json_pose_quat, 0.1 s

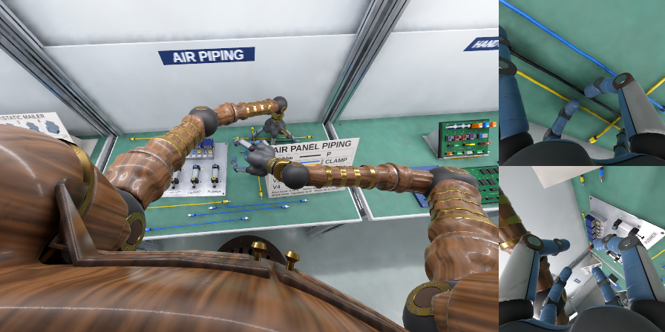R 497 150 277, 48 74 -48, -87 46 -16, 69, tips 0 -44 178, 45 0 179, 0 44 179, -45 0 179. L 801 49 14, 0 0 -100, -99 -13 0, 20, tips 0 20 163, 146 0 157, 0 -20 163, -143 0 160. Base. Camera 104 16 869, 49 13 -86, 25 -97 0
{"right": {"position": [0.497, 0.150, 0.277], "rotation": [0.469, -0.479, 0.714, 0.201], "gripper": 0.069, "thumb": [0.000, -0.044, 0.178], "index": [0.045, 0.000, 0.179], "middle": [0.000, 0.044, 0.179], "ring": [-0.045, 0.000, 0.179]}, "left": {"position": [0.801, 0.049, 0.014], "rotation": [0.001, -0.751, 0.660, 0.002], "gripper": 0.020, "thumb": [0.000, 0.020, 0.163], "index": [0.146, 0.000, 0.157], "middle": [0.000, -0.020, 0.163], "ring": [-0.143, 0.000, 0.160]}, "base": [0.000, 0.000, 0.000]}

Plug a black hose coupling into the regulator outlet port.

{"right": {"gripper": 0.070, "middle": [0.000, 0.045, 0.179]}, "left": {"position": [0.800, 0.049, 0.001], "rotation": [0.002, -0.751, 0.661, 0.001], "middle": [0.000, -0.020, 0.162], "ring": [-0.147, 0.000, 0.156]}}
